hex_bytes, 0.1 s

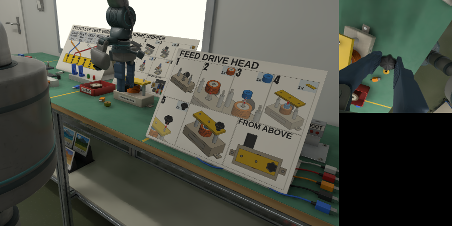R -161 267 894, 0 100 0, -48 0 -88, 34. Base. Camera 364, 2 37 93, 100 -6 0

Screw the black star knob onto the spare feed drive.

8197B17AB7FF7FF74DB8A800800800
